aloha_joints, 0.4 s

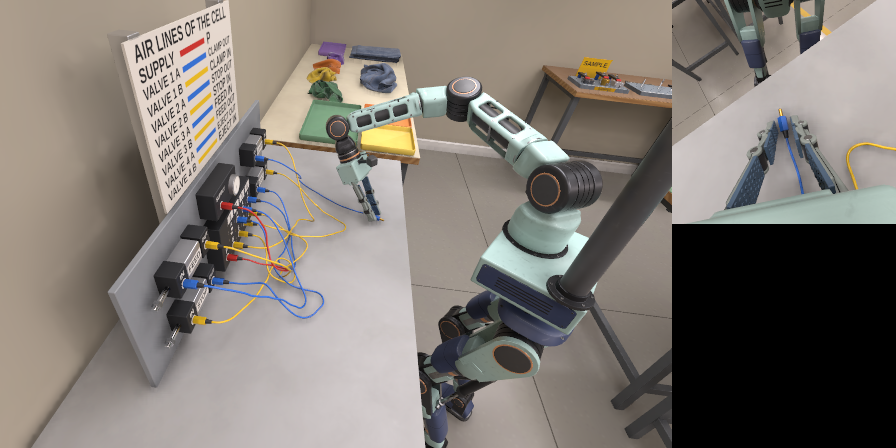R joints 30 78 69 82 -56 98 -146, 457 44 24, -52 -11 -85, -21 98 0, 25. Torso joints 390. Base. Camera 3 850 692, 46 -63 -62, -76 -64 8
[0.520, 1.365, 1.199, 1.435, -0.986, 1.710, -2.552, 0.18, 0.390, 0.000, 0.000, 0.000]

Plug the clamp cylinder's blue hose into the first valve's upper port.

[0.521, 1.365, 1.199, 1.435, -0.986, 1.707, -2.549, 0.00, 0.389, 0.000, 0.000, 0.000]
